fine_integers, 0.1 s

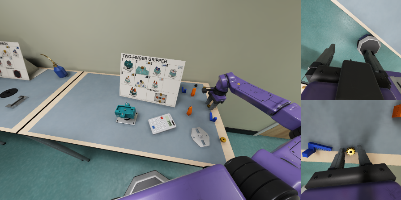R 439 -526 815, 0 0 -100, 99 -17 0, 40. L 399 481 1074, 0 0 -100, 0 -100 0, 94. Base. Head -15 48. Camera 126 -20 1352, 65 -17 -74, -26 -97 0
43921,-52643,81501,23989,20218,-10,4018,39852,48060,107430,31416,3,3,9400,0,0,0,-2618,8385

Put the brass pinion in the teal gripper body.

43885,-52631,81447,23950,20260,-1,4018,39859,48066,107423,31413,6,3,9400,0,0,-2,-2615,8387
